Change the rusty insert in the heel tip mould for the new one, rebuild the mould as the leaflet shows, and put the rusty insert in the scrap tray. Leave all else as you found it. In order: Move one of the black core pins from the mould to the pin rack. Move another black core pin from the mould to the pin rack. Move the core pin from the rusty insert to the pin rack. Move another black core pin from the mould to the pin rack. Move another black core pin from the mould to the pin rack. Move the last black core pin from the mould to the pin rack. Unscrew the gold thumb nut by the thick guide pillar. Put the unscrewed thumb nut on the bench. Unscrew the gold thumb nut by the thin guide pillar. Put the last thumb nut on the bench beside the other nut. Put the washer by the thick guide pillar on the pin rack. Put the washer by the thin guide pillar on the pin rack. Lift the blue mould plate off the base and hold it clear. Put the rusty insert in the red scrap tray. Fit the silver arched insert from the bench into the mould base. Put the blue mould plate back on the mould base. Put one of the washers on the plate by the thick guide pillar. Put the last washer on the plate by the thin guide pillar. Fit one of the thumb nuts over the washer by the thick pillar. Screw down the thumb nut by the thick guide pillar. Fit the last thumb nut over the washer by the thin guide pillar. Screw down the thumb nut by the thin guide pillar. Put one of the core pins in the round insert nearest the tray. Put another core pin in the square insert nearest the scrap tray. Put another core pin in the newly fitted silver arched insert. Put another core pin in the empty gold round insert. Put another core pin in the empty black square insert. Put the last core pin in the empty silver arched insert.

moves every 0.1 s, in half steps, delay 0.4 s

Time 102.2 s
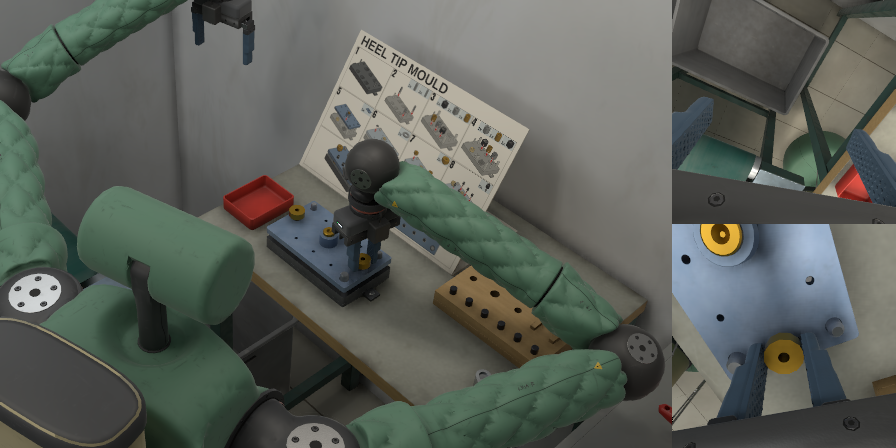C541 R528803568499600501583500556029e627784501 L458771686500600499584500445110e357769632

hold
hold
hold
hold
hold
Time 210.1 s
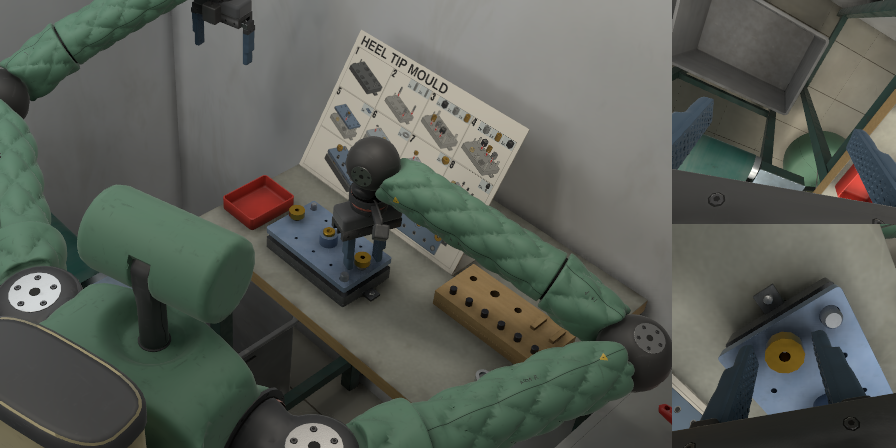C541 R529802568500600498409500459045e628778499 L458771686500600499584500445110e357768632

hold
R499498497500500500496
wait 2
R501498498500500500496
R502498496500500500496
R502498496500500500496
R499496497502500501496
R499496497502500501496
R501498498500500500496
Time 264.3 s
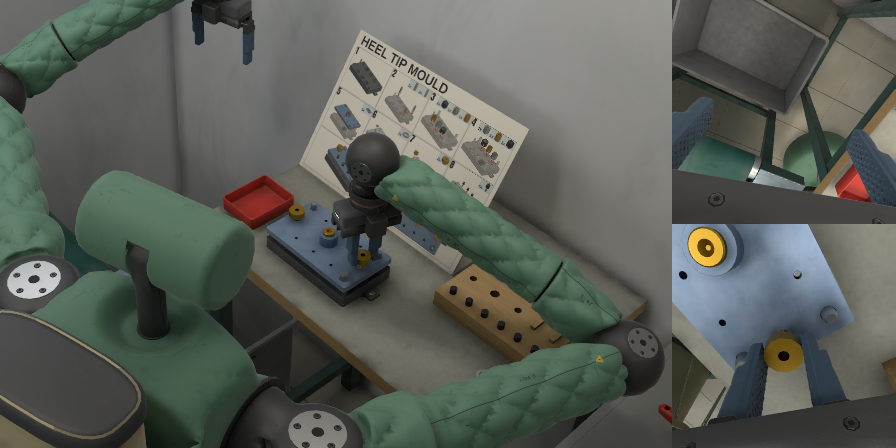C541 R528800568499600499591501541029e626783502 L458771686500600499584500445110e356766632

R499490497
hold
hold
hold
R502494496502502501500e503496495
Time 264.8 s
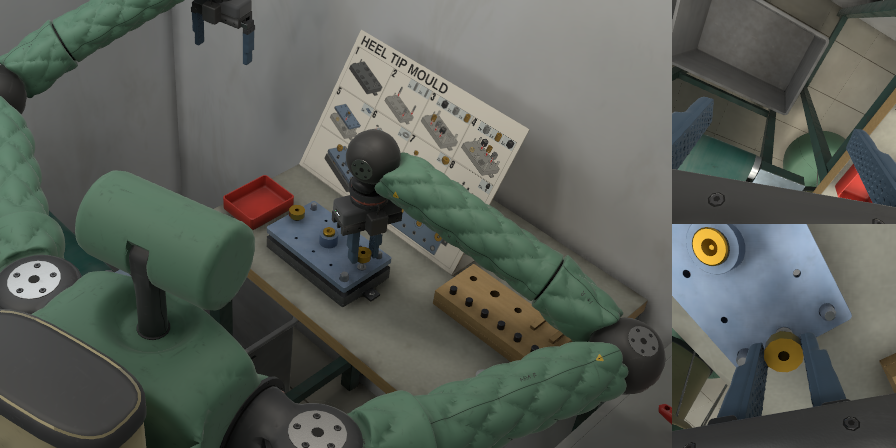C541 R528798568499600499591501541029e626782502 L458771686500600499584500445110e356766632

R504492497502506501500e506482492
R507490495500512500500e509472487
R511490492499516502500e509472482
R519486490500522500500e516458470
R525494486500528500500e519454460
R525494486502532501500e518448457
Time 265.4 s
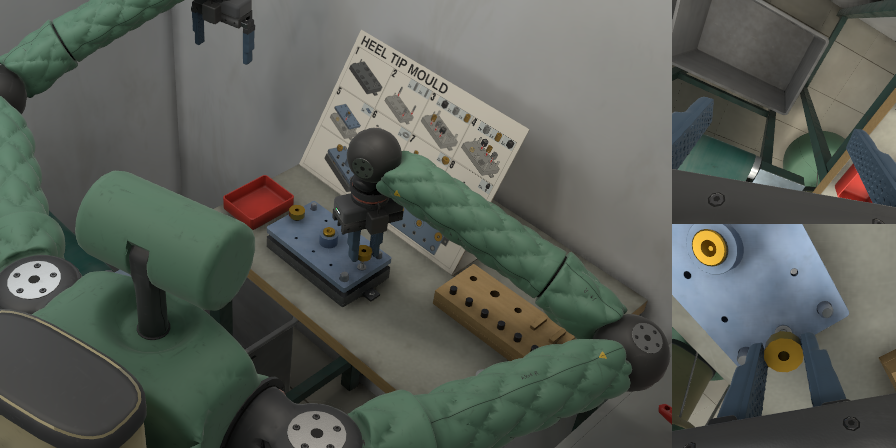C541 R528798567499600500593501537029e627778500 L458771686500600499584500445110e356767632

R527496487502534501500e516452456 Le513510505
R528494490500532500500
R531498489500534500500
R532494487500534500500
R529496484501534498500e510496467
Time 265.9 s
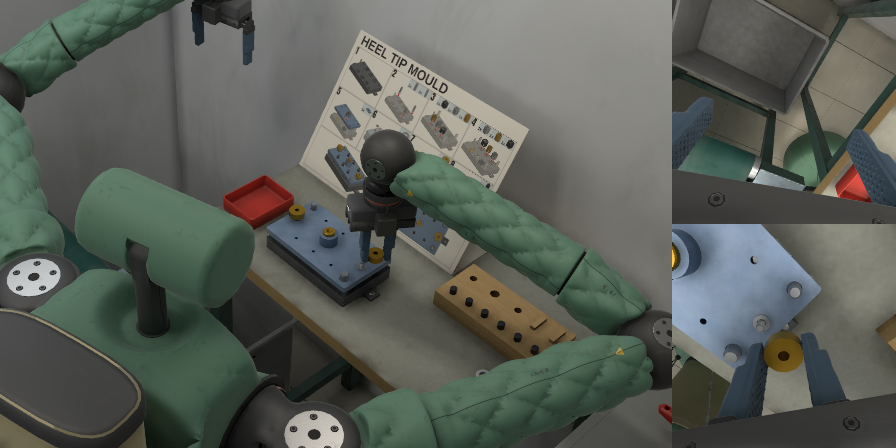C541 R534796565499600500599501512029e632764489 L458770685500600499584500445110e355765631

R526498484501534498500 Le512504504
R527496487500534500500
R528496490500534500500
R527504487500534500500
R524510488503534499500
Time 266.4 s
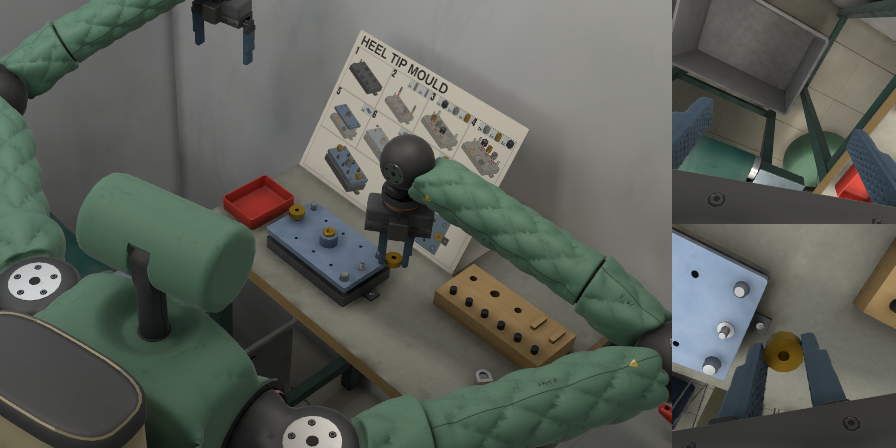C541 R542796562500600501598500481029e635762480 L458771686500600499584500445110e356767632

R521516491503534499500
R514522494500534500500
R508524497500534500500
R504526497500534500500
R499526497500532500500
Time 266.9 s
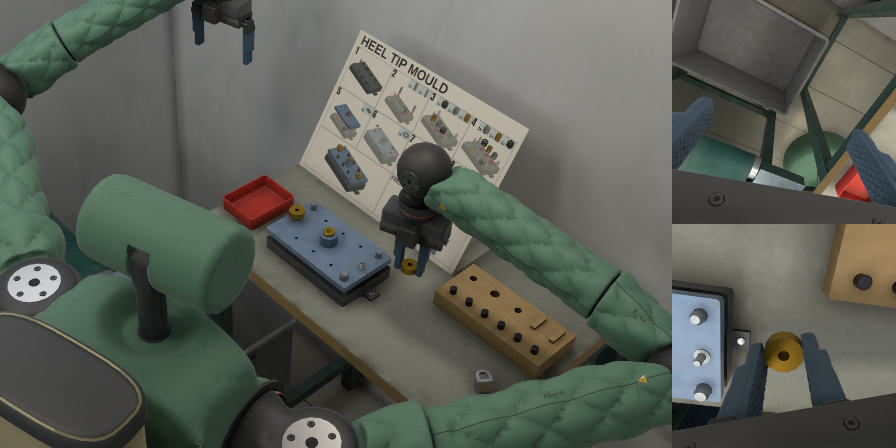C541 R549798560500600502587501451029e637763472 L458771686500600499584500445110e356766631

R497526496503522499500
R499526497503510499500
R499526497500504500500e500514504
R499526497
R499522497
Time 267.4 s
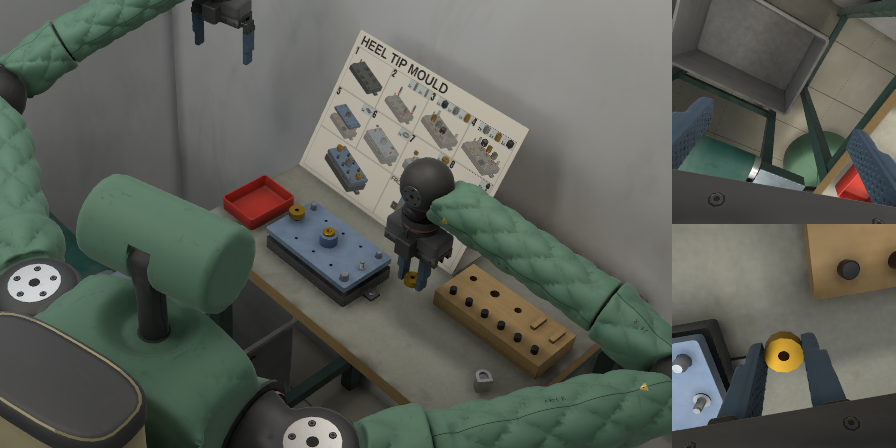C541 R549805560501600501571500429029e638765471 L458771686500600499584500445110e356766631

R499516497
R501508498
R502506496
hold
hold
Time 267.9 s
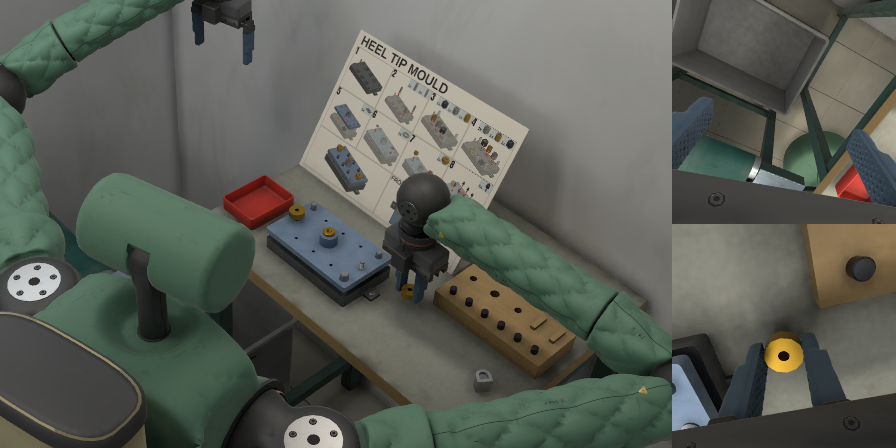C541 R549812560501600501568500427029e638768471 L458771686500600499584500445110e356766631

hold
R501498498
hold
R501500498
R501502498
R501504498
hold
R500502496
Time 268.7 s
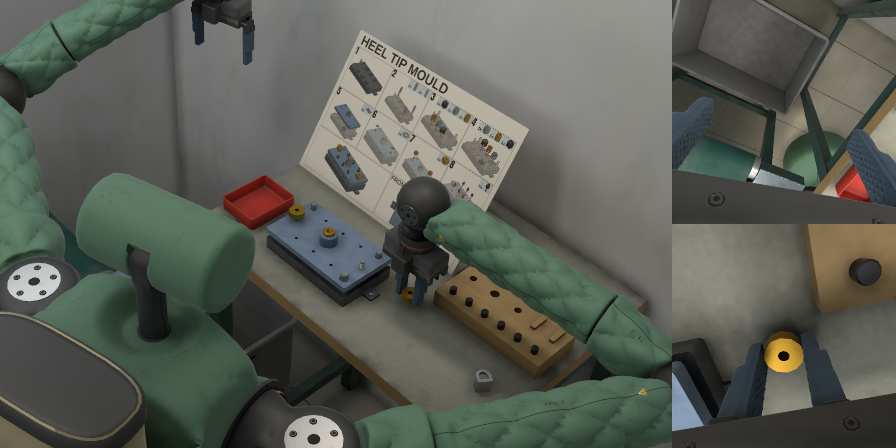C541 R550814560501600502569501427029e638769471 L458771686500600499584500445110e356766631

R500502496
R501498498
hold
hold
hold
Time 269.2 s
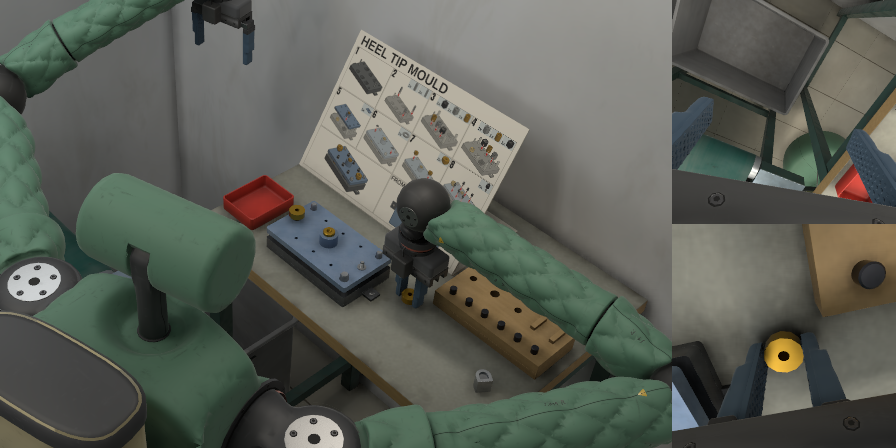C541 R550815560501600502568501427029e638770470 L458771686500600499584500445110e356766631

hold
hold
R500498496500500500514
hold
hold
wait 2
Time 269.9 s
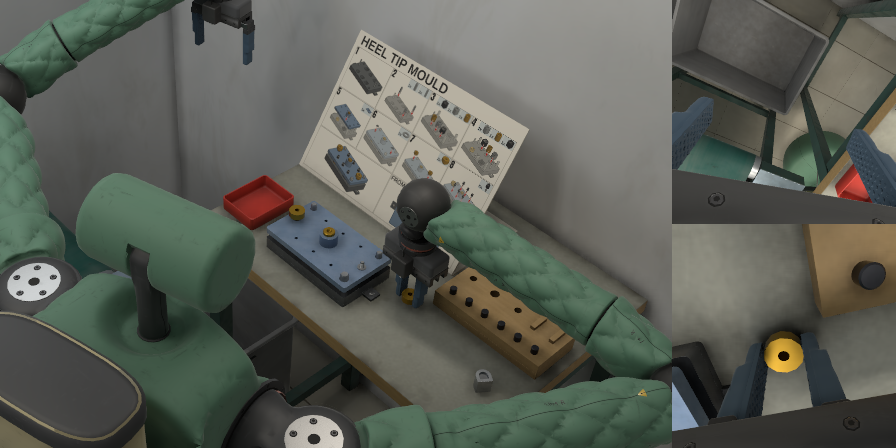C541 R550815560501600502569501427029e638770471 L458771686500600499584500445110e356766631

hold
R501490498 Le515512506
R501482498
R501468498
R500450500
R498432499
R494424499
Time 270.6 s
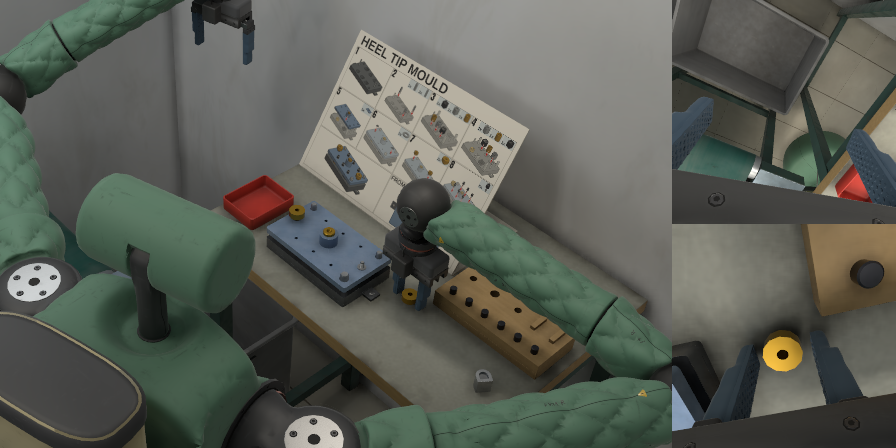C541 R550814560501600501569500427043e638770471 L458771686500600499584500445110e356767632

R476428512
R457444527e478468563
R440466541
R434486549
R432496552
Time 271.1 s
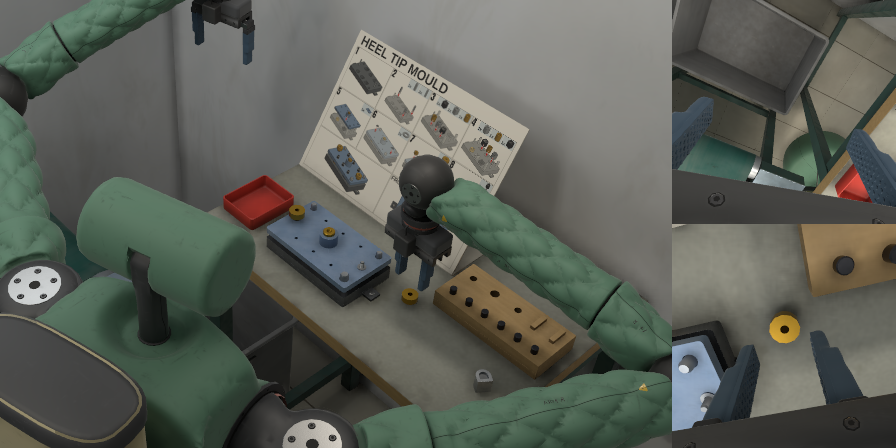C541 R549799561501600502568501427043e637763475 L458771686500600499584500445110e356767632

R431498554e458492593
R429498553
R426496551
R427496550
R428492551e445492580
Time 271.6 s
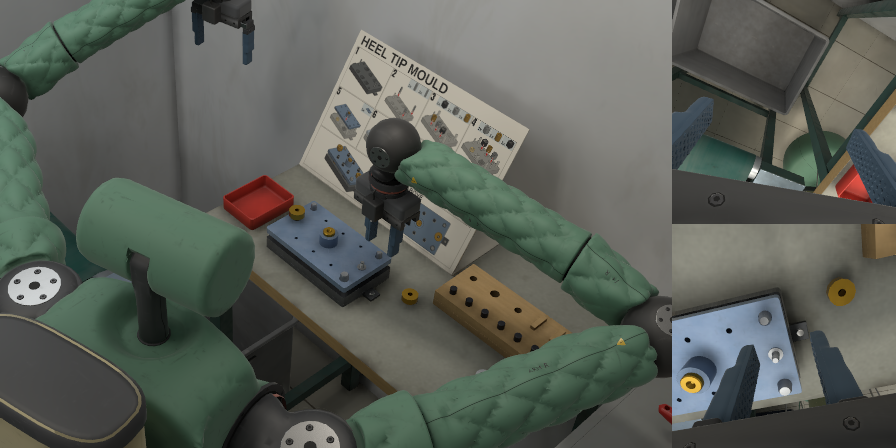C541 R534793572501600501569500427043e630758493 L458771686500600499584500445110e356767632

R430494552
R428500551
R431510550
R442522542
R463534528
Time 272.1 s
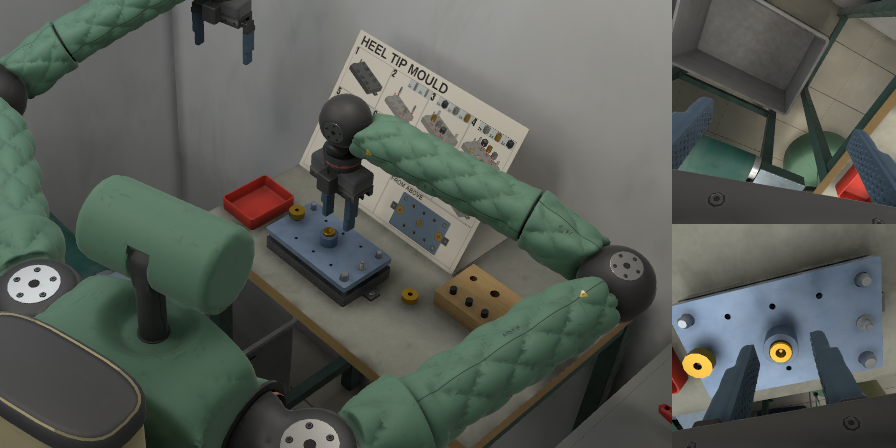C541 R513793588501600501569500427043e614754519 L458771686500600499584500445110e357768632

R485540512
R497532501
R499518497
R499506497
hold
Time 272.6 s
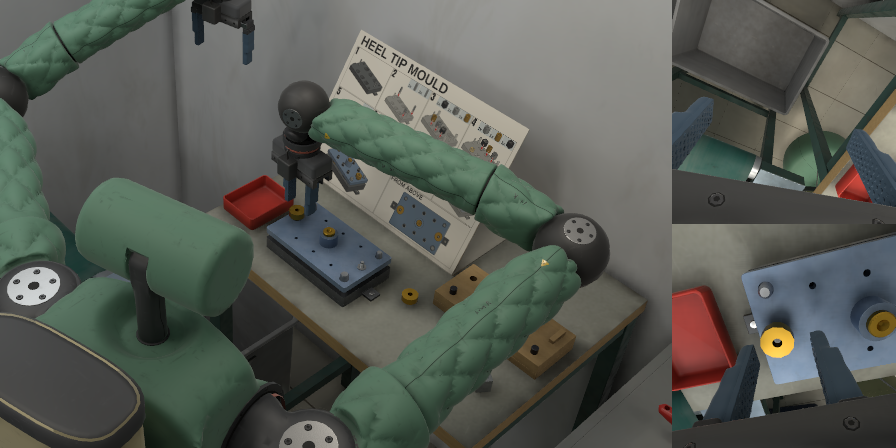C541 R499799599501600501568500427043e604757531 L458771686500600499584500445110e357767632

hold
hold
R502498496500500500492
hold
R499498497500500500492
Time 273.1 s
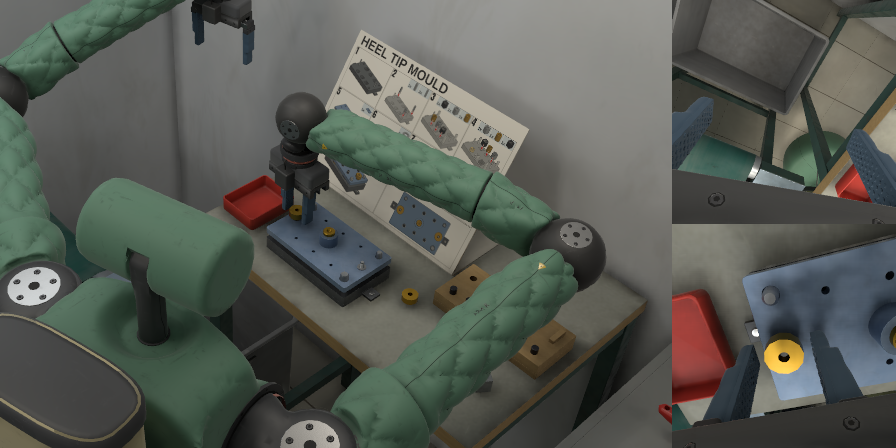C541 R498803600501600501569500427043e604759532 L458771686500600499584500445110e357767632

hold
R499496497500500500492
hold
hold
hold
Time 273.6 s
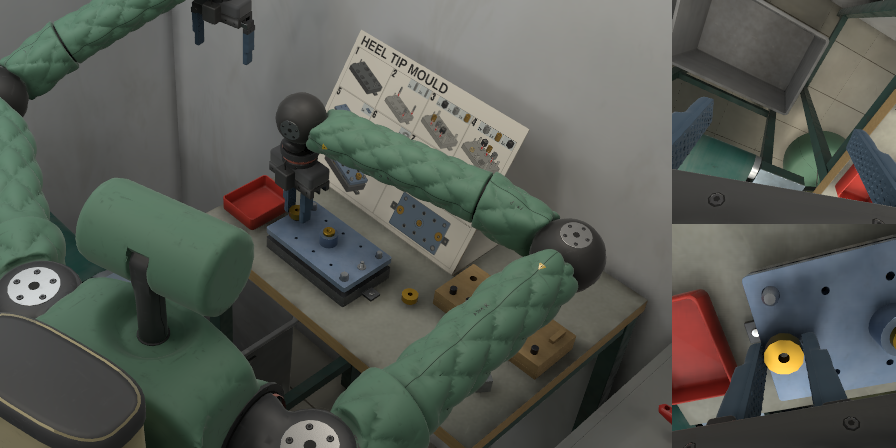C541 R499803600501600501569500427030e604759532 L458771686500600499584500445110e357767632

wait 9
R502496496
hold
hold
R500496496500494500500
R500496496500480500500
R499496497500470500500
R501496498500468500500
R501496498500468500500
R501496498500468500500
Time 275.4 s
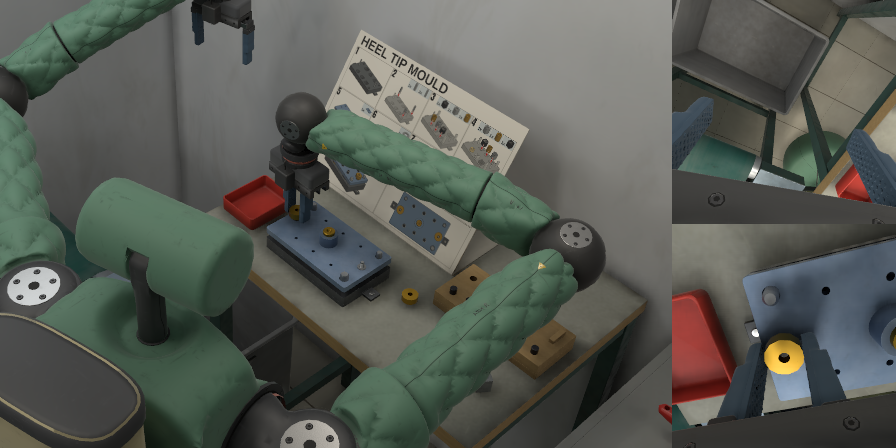C541 R499803600501600501570500428029e604759532 L458771686500600499584500445110e357767632

R501496498500470500500
R501496498500470500500
R501496498500468500500
R502496496500468500500
R500496496500468500500
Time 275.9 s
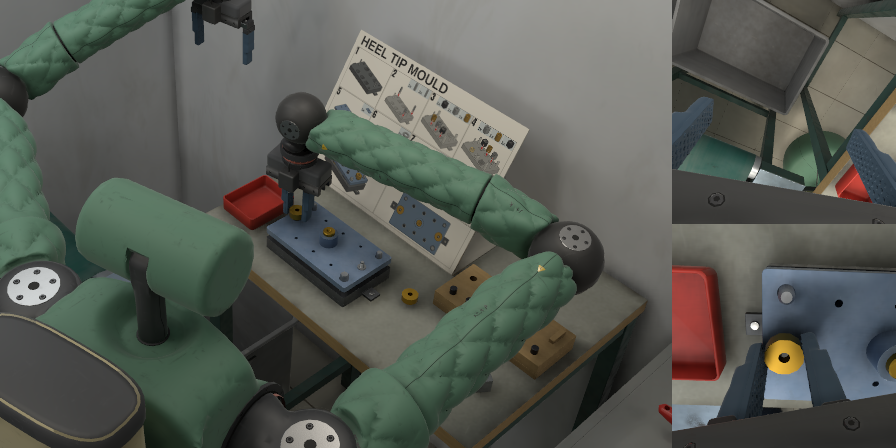C541 R498803600501600501588500453029e604761532 L458771686500600499584500445110e357767632

R500496496500468500500
R500496496500468500500
R502496496500468500500
R501496498500468500500
R501496498500470500500
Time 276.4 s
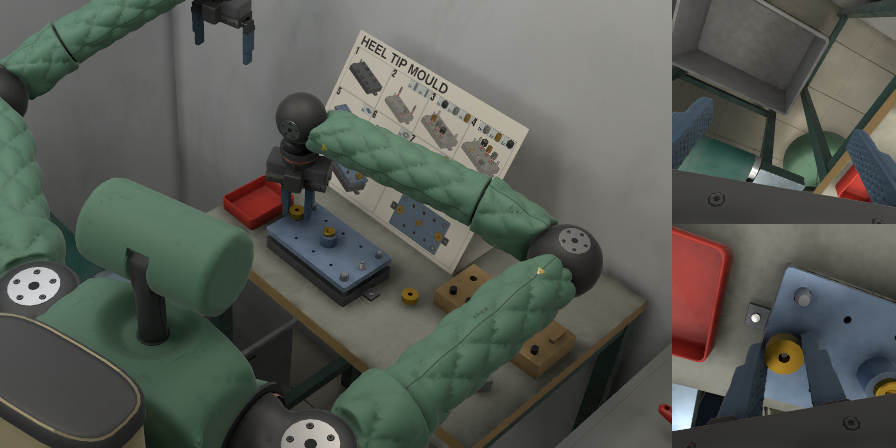C541 R498803600500600502598500480029e604763532 L458771686500600499584500445110e357767632

R501496498500470500500
R501496498500468500500
R501496498500476500500
R501496498500488500500
hold
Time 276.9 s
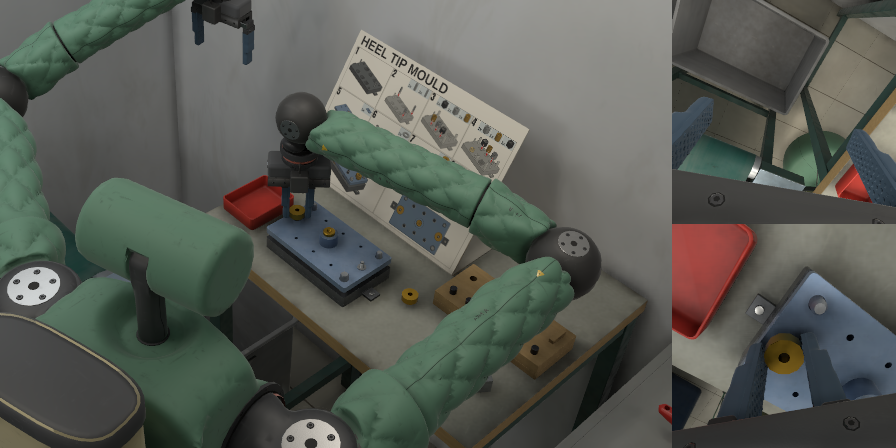C541 R498803599500600501600500509029e604765533 L458771686500600499584500445110e357767632

hold
R501498498500500500516
hold
hold
hold
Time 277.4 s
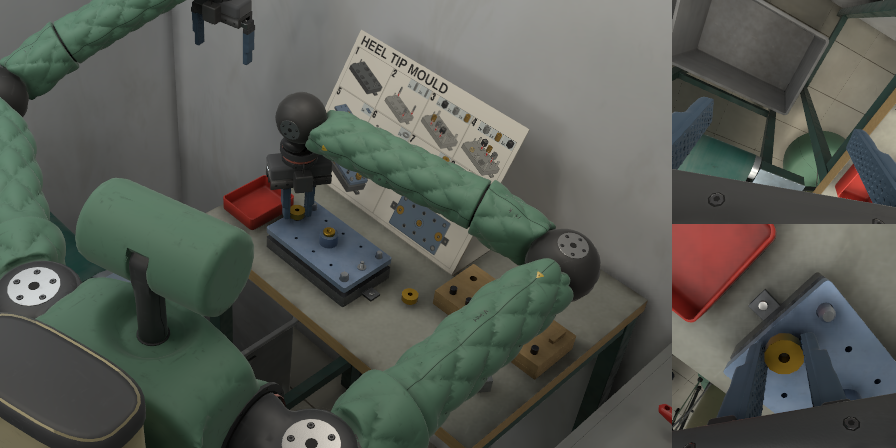C541 R498803599499600501597500523029e604765533 L458771686500600499584500445110e357767632

R500496496
hold
hold
hold
hold
hold
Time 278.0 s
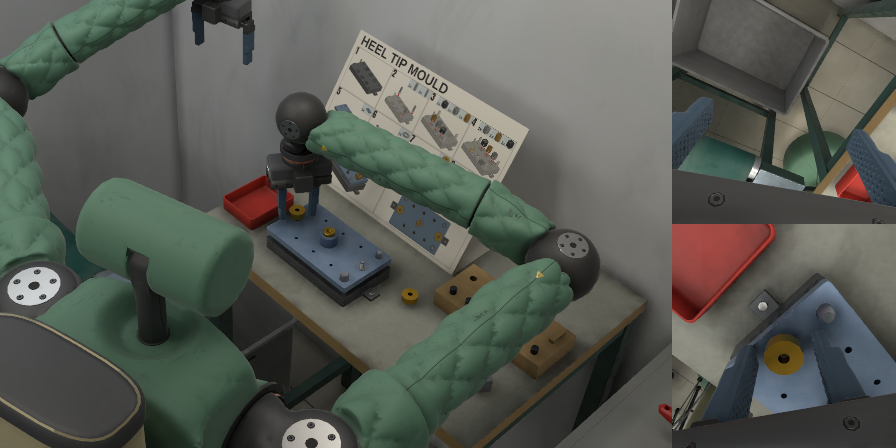C541 R498803599499600501597500523045e604766533 L458771686500600499584500445110e357767632

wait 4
R499498497500514500500
R499498497500538500500
R500496496500556500500
R502496496502562501500
R501496498502562501500
R501496498500564500500
R499496497500562500500
R499498497500564500500
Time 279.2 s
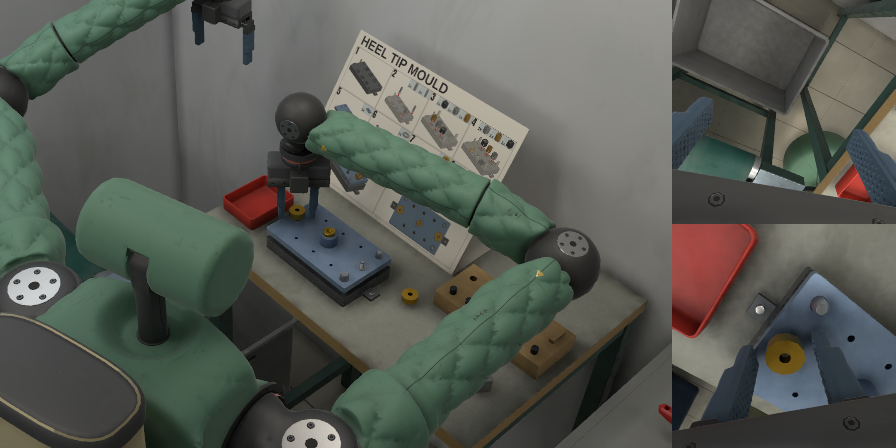C541 R498803599500600501600500494045e604764533 L458771686500600499584500445110e357767632

R502498496500562500500
R502498496500562500500
R499498497502562501500
R499496497502564501500
R499496497500562500500
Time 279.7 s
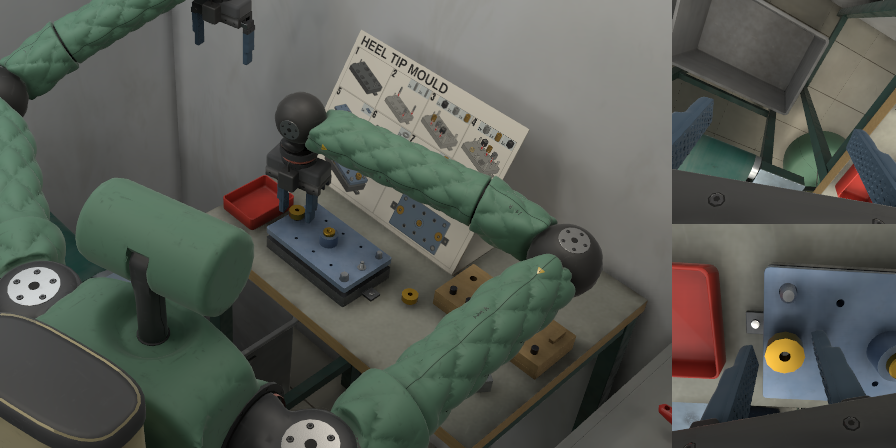C541 R498803600501600501583500444045e604762532 L458771686500600499584500445110e357767632

R501496498500562500500
R499498497500564500500
R502498496500564500500
R502498496500562500500
R502496496502562501500
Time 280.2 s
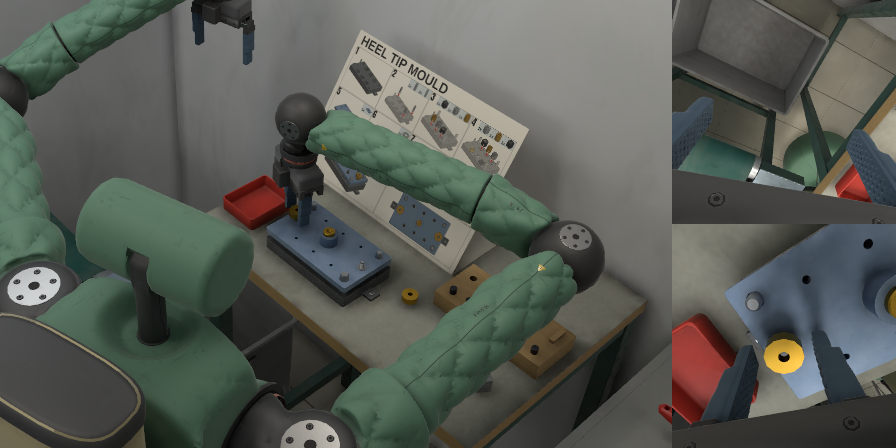C541 R498803600501600501534500406045e604759532 L458771686500600499584500445110e357767632

R499496497502562501500
R499496497500564500500
R499496497500564500500
R501496498500562500500
R501498498500562500500
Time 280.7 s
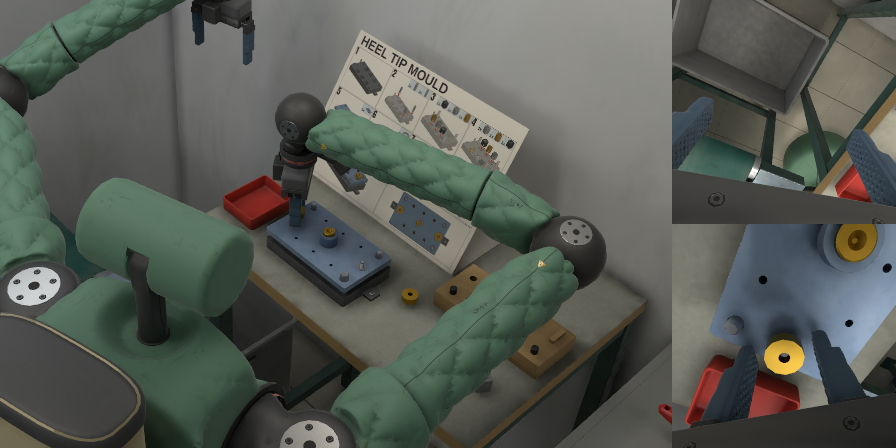C541 R499803600502600500477501403045e604757531 L458771686500600499584500445110e357767632

R501498498500562500500
R500498496500562500500
R500496496502562501500
R502496496502562501500
R501496498500548500500
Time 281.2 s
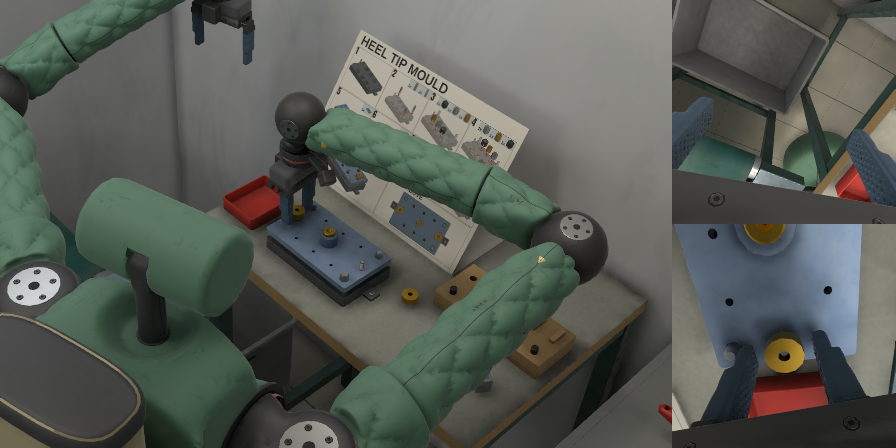C541 R499803600501600499427500432045e604754531 L458771686500600499584500445110e357767632

R499498497500524500500
R499498497
hold
hold
hold
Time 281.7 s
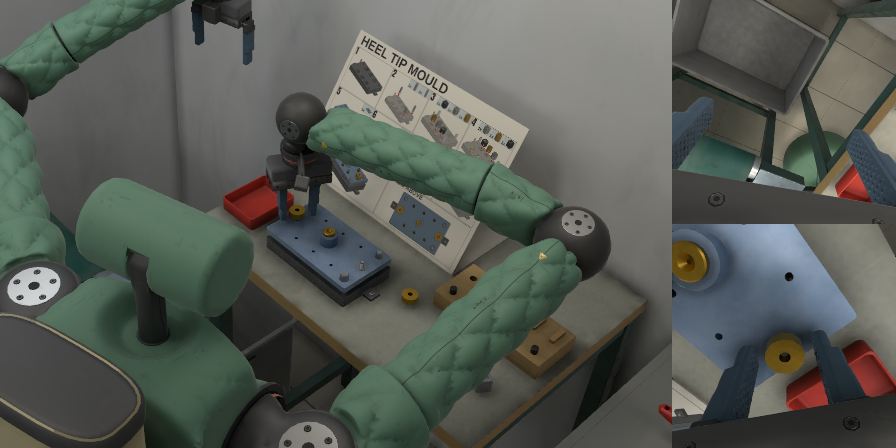C541 R499803599501600499403500474045e604751530 L458771686500600499584500445110e357767632

hold
hold
R499498497500500500492
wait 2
R501496498500500500492
hold
R499496497500500500492
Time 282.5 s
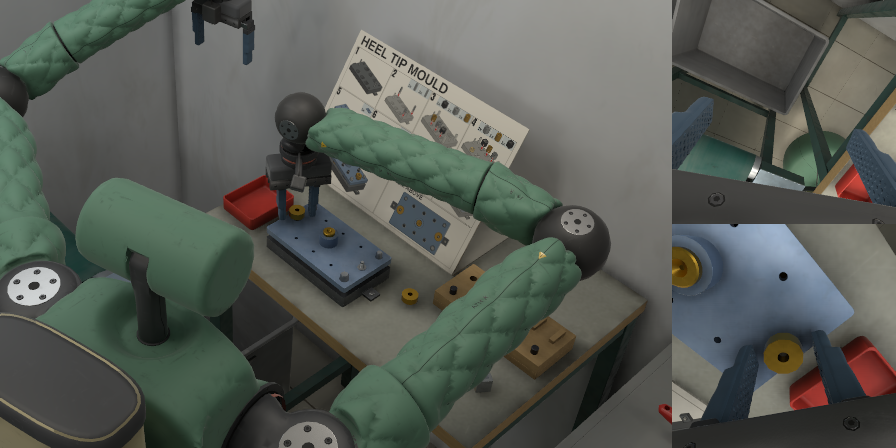C541 R499803599501600499403500477037e604751530 L458771686500600499584500445110e357767632

hold
hold
hold
hold
R501496498
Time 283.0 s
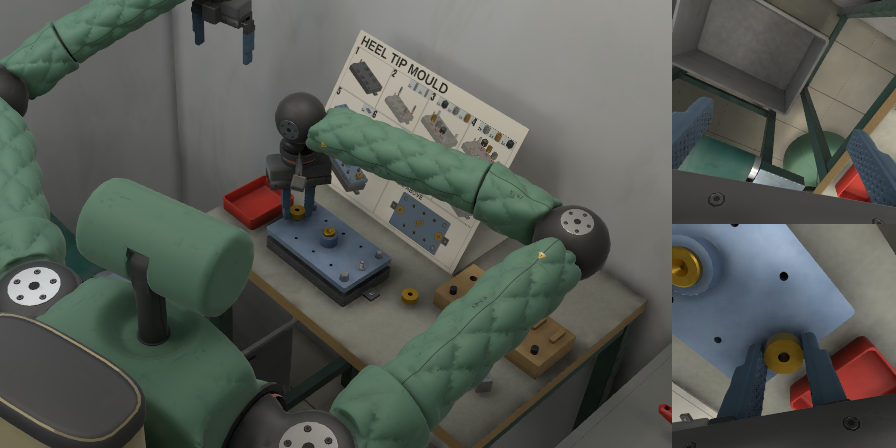C541 R499803599501600499403500477029e604751530 L458771686500600499584500445110e357767632

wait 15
R502496496
hold
hold
R500496496500482500500
R499496497500452500500
R499496497500428500500
R500496496500422500500
R502496496500422500500
R502496496500422500500
R502496496500422500500
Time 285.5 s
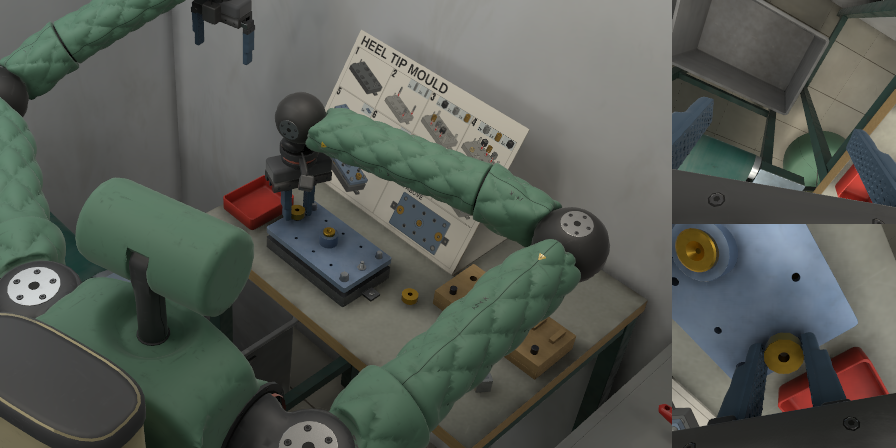C541 R499803599501600499414500448029e604753531 L458771686500600499584500445110e357767632

R499496497500420500500
R499496497500422500500
R499496497500422500500
R499496497500420500500
R501496498500420500500
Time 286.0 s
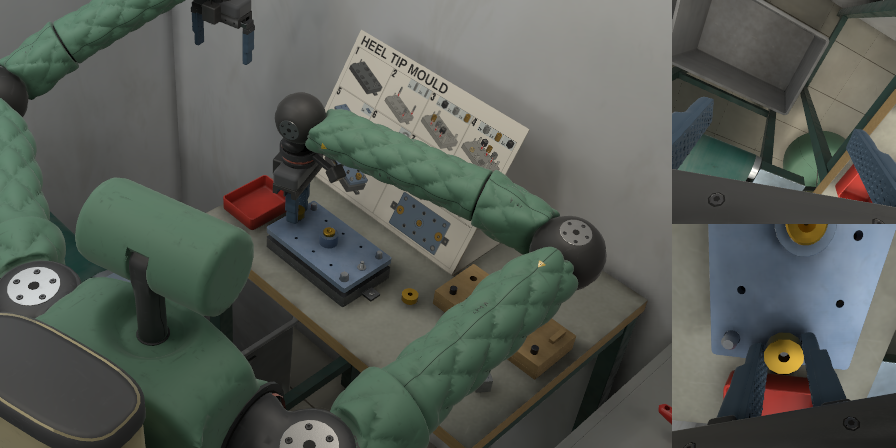C541 R499803600502600500470500405029e604759532 L458771686500600499584500445110e357767632

R501496498500422500500
R501496498500422500500
R499496497500422500500
R499496497500420500500
R499496497500420500500
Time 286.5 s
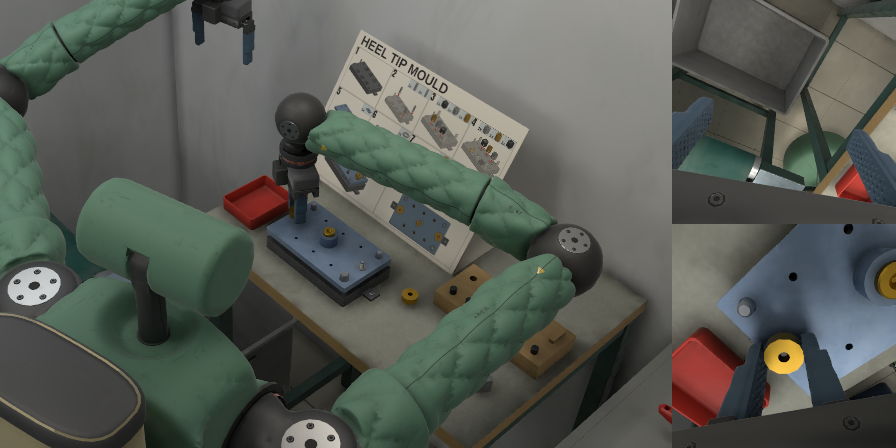C541 R499803600501600501541500409029e604763533 L458771686500600499584500445110e357767632

R502496496500420500500
R502496496500422500500
R502496496500422500500
R501496498500424500500
R499496497500422500500
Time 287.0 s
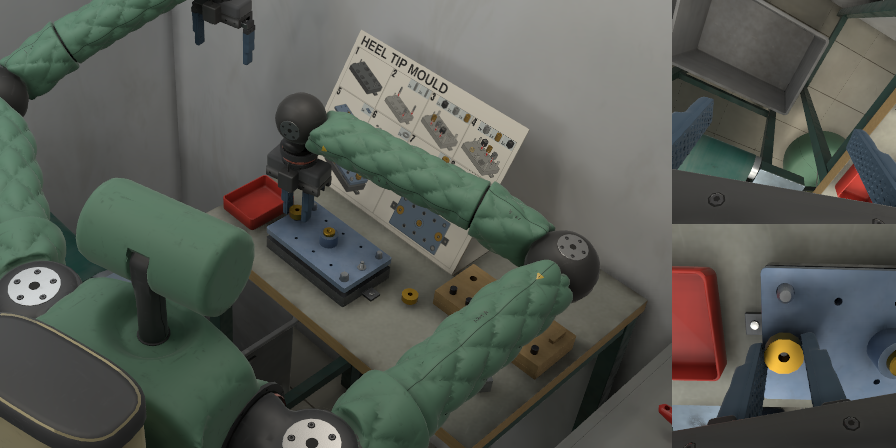C541 R498803599500600502588500453029e604766533 L458771686500600499584500445110e357767632

R501496498500422500500
R502496496500422500500
R502496496500440500500
R502496496500470500500
hold
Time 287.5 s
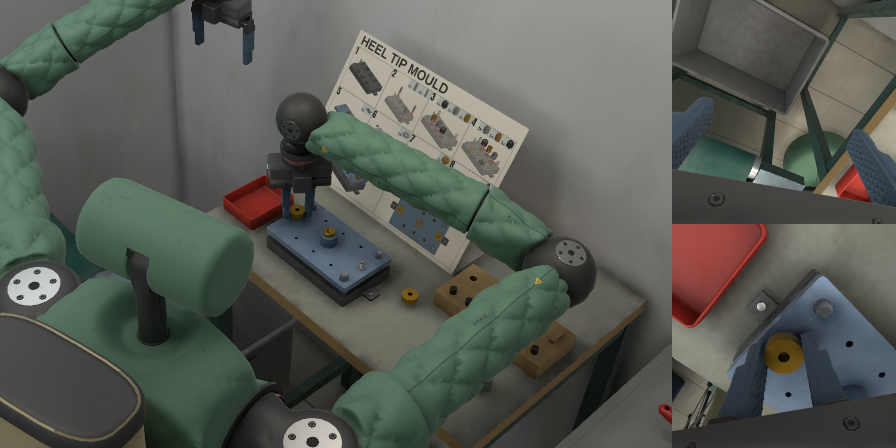C541 R498803599499600501595500530029e604771534 L458771686500600499584500445110e357767632

hold
R501498498500500500500
R501496498e499498502
R501498498e496508503
hold
hold
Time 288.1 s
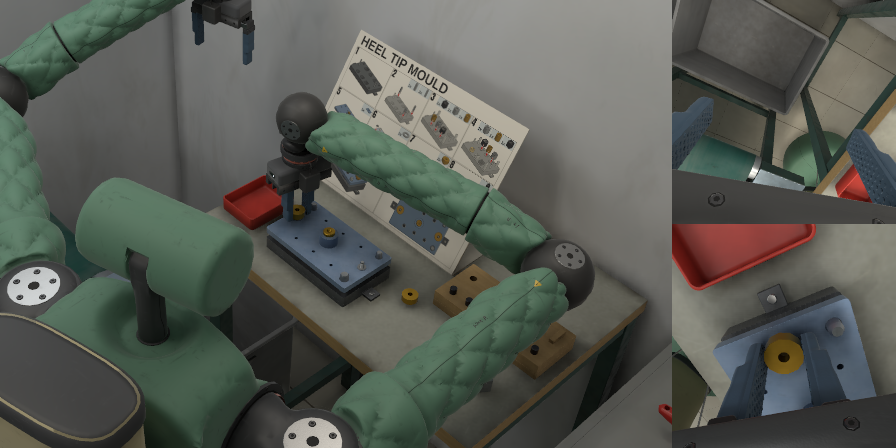C541 R498803599499600501583500555029e603772534 L458771686500600499584500445110e357767632

hold
hold
hold
hold
hold
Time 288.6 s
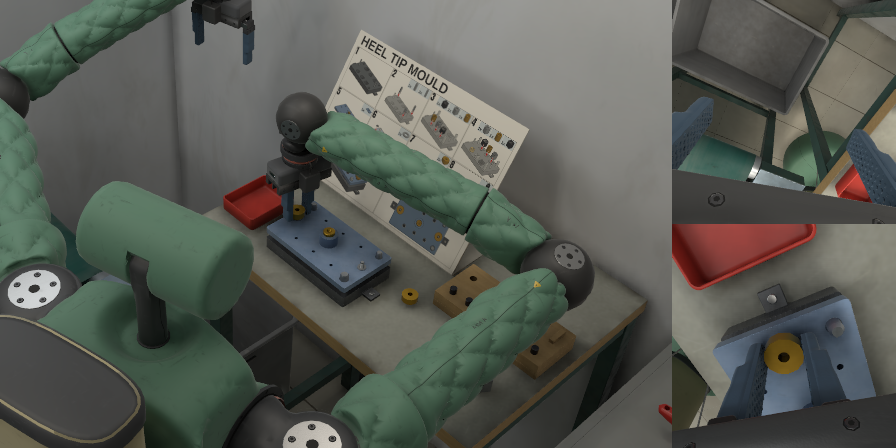C541 R498803599499600501583500556029e603772534 L458771686500600499584500445110e357768632

hold
hold
hold
hold
R500498496
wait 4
R500498496500500500516
hold
hold
hold
R501496498
hold
hold
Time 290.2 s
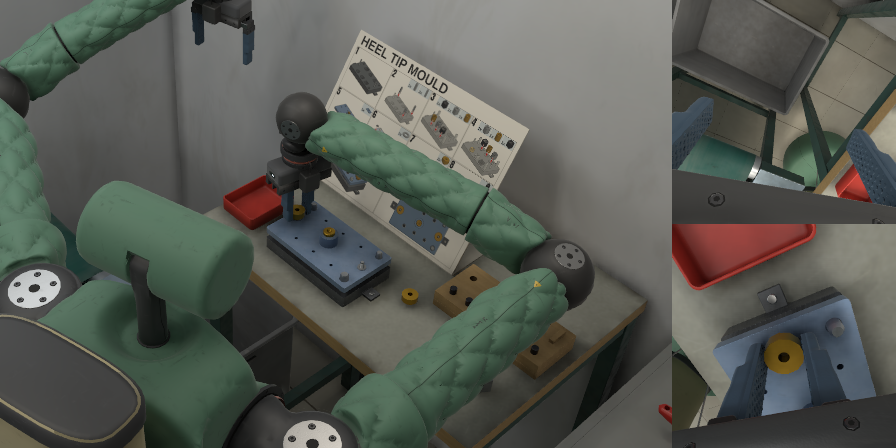C541 R498803599499600501583500556042e603772534 L458771686500600499584500445110e357768632

hold
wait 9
R501498498500506500500
R501498498500528500500
R499496497500550500500
R499496497502560501500
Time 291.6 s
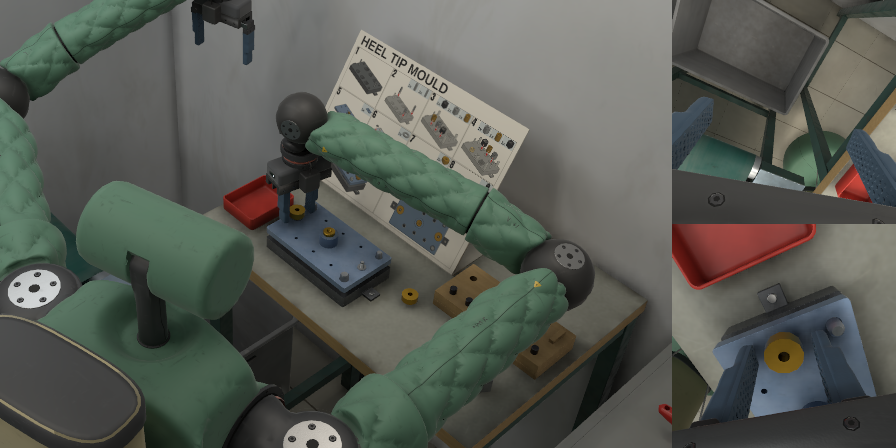C541 R498803599499600501583500556045e603772534 L458771686500600499584500445110e357768632

R499498497502562501500
R502498496500564500500
R502496496500564500500
R501496498500562500500
R501498498500564500500
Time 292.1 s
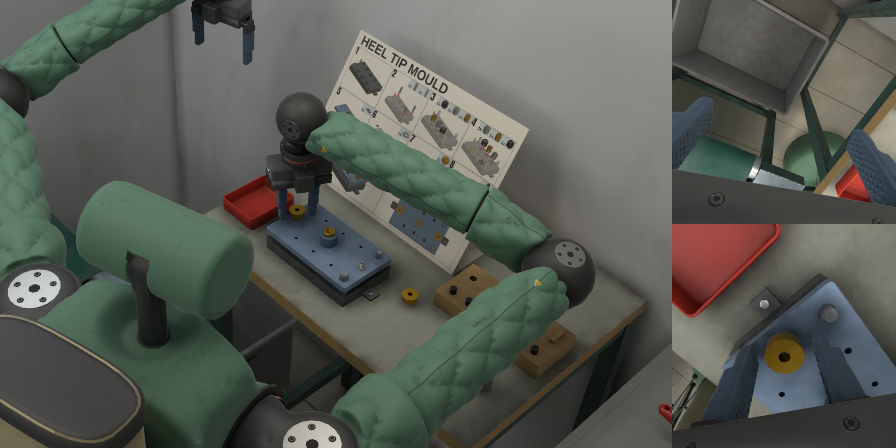C541 R498803599499600502599501517045e604771534 L458771686500600499584500445110e357768632

R499498497500562500500
R499496497500562500500
R499496497500562500500
R501496498502562501500
R502498496502562501500
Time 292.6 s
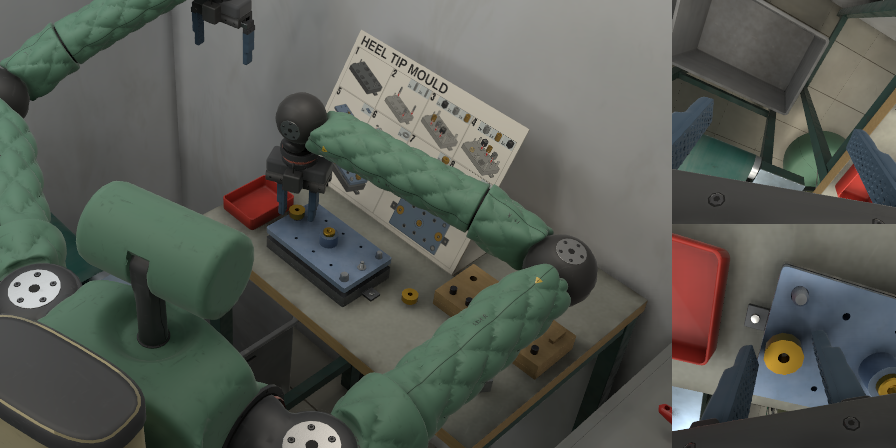C541 R498803599500600502593500464045e604769534 L458771686500600499584500445110e357768632

R502498496500562500500
R499498497500562500500
R499496497500564500500
R500496496500562500500
R502496496502562501500
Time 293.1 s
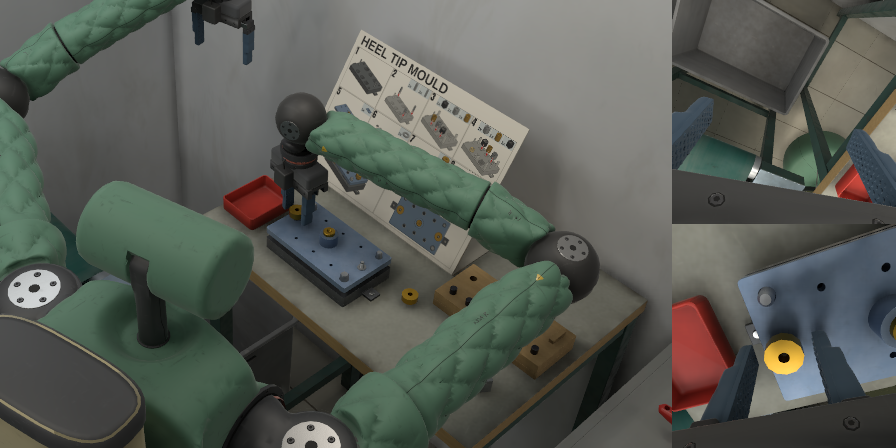C541 R499803600501600501554501416045e604766533 L458771686500600499584500445110e357768632

R501496498502564501500
R501496498500562500500
R499498497500560500500
R499498497500562500500
R499498497500564500500
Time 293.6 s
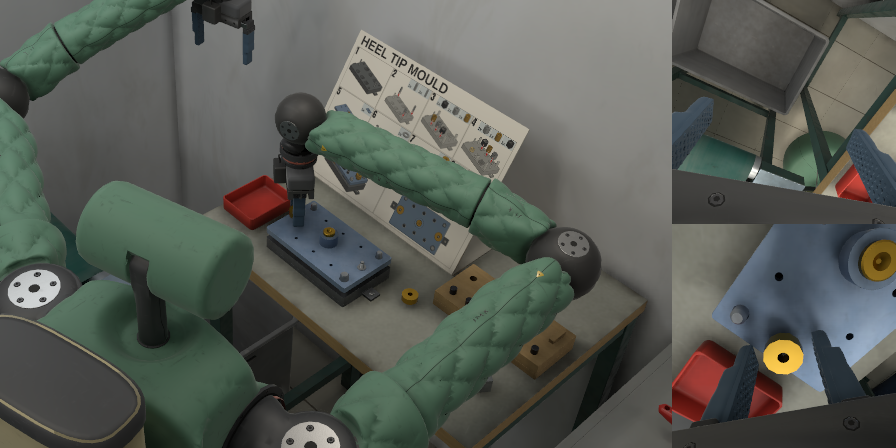C541 R499803600502600501498501400045e604764532 L458771686500600499584500445110e357768632

R501498498502564501500
R501496498502562501500
R502496496500562500500
R500496496500556500500
R499498497500536500500
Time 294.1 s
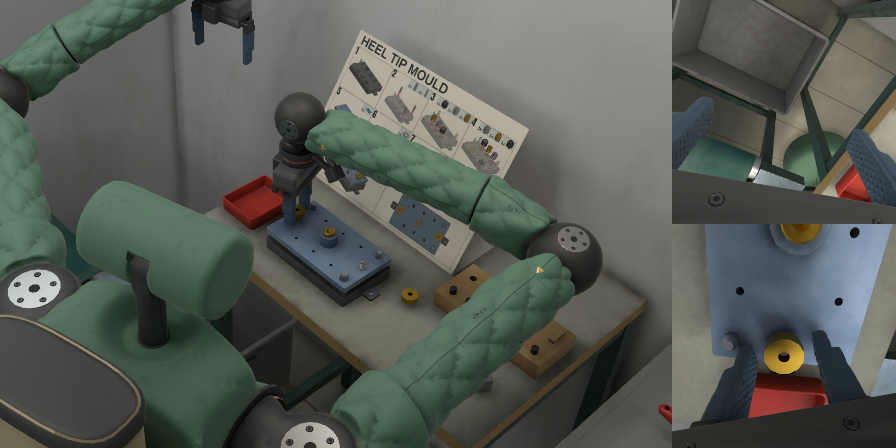C541 R499803600502600500444501417045e604761532 L458771686500600499584500445110e357768632

hold
hold
hold
hold
hold
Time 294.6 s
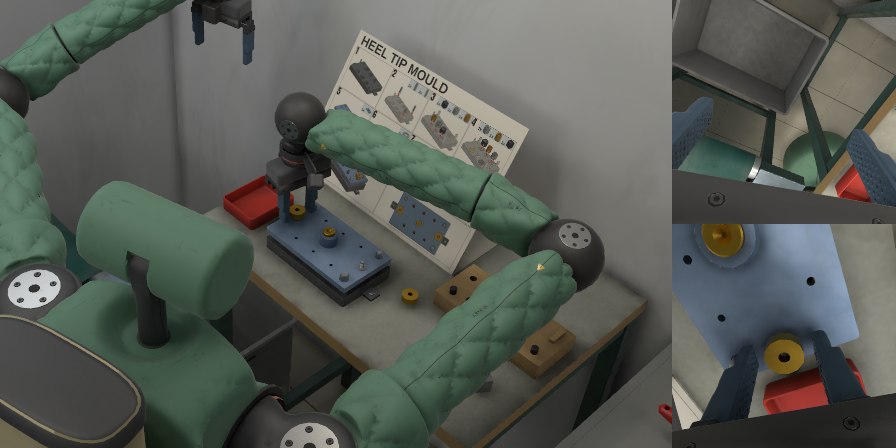C541 R499803599502600499417501445045e604759532 L458771686500600499584500445110e357768632

hold
R500496496500500500492
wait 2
R501498498500500500492
R501498498500500500492
R501498498502500501492
R499498497502500501492
hold
